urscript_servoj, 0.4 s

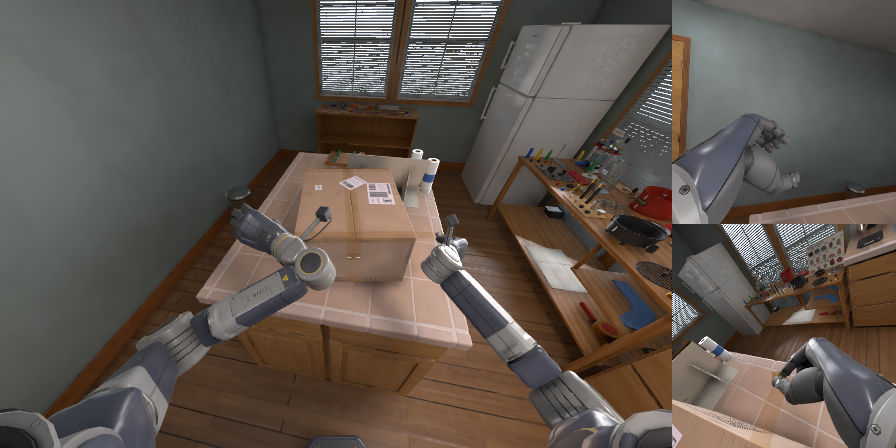R joints 54 44 -78 88 -15 -69 150, 640 -339 1154, 88 9 -46, 3 -99 -14, 0, tips 21 43 123, 16 55 125, 6 45 63, -10 43 55, -22 42 51. L joints 20 49 -74 99 -50 -116 110, 556 197 1308, 81 37 -45, 2 -79 -62, 45, tips 15 -17 125, 21 -77 126, 4 -77 125, -12 -77 122, -27 -79 109. Torso joints 802. Base. Head 0 41. Camera 118 1 1671, 75 0 -66, 0 -100 0
servoj([0.9421, 0.7674, -1.3659, 1.5388, -0.2539, -1.2005, 2.6138]) # right
rq_move(255) # right
set_thumb([0.021, 0.043, 0.123]) # right
set_index([0.016, 0.055, 0.125]) # right
set_middle([0.006, 0.045, 0.063]) # right
set_ring([-0.010, 0.043, 0.055]) # right
set_little([-0.022, 0.042, 0.051]) # right
servoj([0.3467, 0.8465, -1.2990, 1.7330, -0.8775, -2.0175, 1.9215]) # left
rq_move(136) # left
set_thumb([0.015, -0.017, 0.125]) # left
set_index([0.021, -0.077, 0.126]) # left
set_middle([0.004, -0.077, 0.125]) # left
set_ring([-0.012, -0.077, 0.122]) # left
set_little([-0.027, -0.079, 0.109]) # left
set_torso([0.802])
set_base([0.000, 0.000, 0.0000])
set_head([0.0009, 0.7214])

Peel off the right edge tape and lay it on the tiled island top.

servoj([0.8914, 0.8118, -1.4642, 1.5153, -0.4849, -1.3144, 2.5963]) # right
set_thumb([0.024, 0.089, 0.087]) # right
set_index([0.029, 0.007, 0.086]) # right
set_middle([0.006, 0.045, 0.062]) # right
set_little([-0.021, 0.041, 0.051]) # right
servoj([0.3437, 0.8470, -1.2985, 1.7300, -0.8775, -2.0180, 1.9228]) # left
rq_move(137) # left
set_ring([-0.012, -0.078, 0.122]) # left
set_little([-0.028, -0.080, 0.109]) # left
set_base([0.000, 0.000, -0.0001])
set_head([0.0006, 0.7200])
